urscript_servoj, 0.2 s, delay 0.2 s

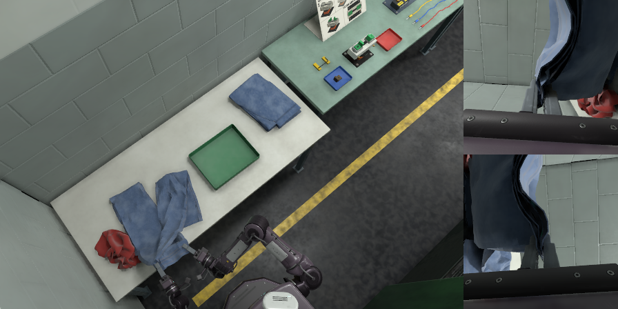R joints 105 -6 -135 103 -22 -82 71, 553 103 248, 95 30 -4, 4 1 100, 7. L joints 28 72 -72 120 47 -25 -37, 565 261 250, 99 -10 -4, -4 0 -100, 8. Torso joints 772. Base. Camera 211 113 2206, 27 -24 -93, -64 -77 1
servoj([1.8405, -0.0979, -2.3576, 1.8025, -0.3839, -1.4320, 1.2339]) # right
rq_move(240) # right
servoj([0.4905, 1.2613, -1.2626, 2.0943, 0.8289, -0.4369, -0.6430]) # left
rq_move(237) # left
set_torso([0.772])
set_base([0.000, 0.000, 0.0000])

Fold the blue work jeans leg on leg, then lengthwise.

servoj([1.8310, -0.1126, -2.3750, 1.7893, -0.3722, -1.4375, 1.2377]) # right
rq_move(243) # right
servoj([0.4770, 1.2516, -1.2627, 2.0807, 0.8404, -0.4236, -0.6495]) # left
rq_move(243) # left
set_torso([0.818])
